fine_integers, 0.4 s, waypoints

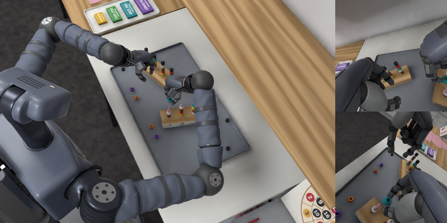R 516 -24 152, -19 3 -98, 17 98 0, 6, tips 15 32 124, 16 62 125, 6 44 68, -10 42 60, -22 40 54. L 505 91 198, 4 -18 -98, -98 -18 -1, 14, tips 15 -26 124, 15 -68 126, 7 -43 74, -10 -40 66, -22 -39 59. Camera -8 -575 1301, 35 38 -85, 73 -68 -1
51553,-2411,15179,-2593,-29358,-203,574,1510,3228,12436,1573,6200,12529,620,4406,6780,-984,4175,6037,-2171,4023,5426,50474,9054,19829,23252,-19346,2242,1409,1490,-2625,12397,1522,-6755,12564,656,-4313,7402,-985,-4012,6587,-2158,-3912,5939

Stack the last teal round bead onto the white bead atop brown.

50847,-2410,13418,-2581,-29358,-203,0,1469,3727,12346,1590,5726,12400,614,4409,6797,-987,4179,6051,-2114,4022,5511,50454,9019,19842,23264,-19338,2241,1361,1490,-2633,12397,1493,-6684,12560,648,-4283,7349,-993,-4030,6550,-2139,-3912,5945
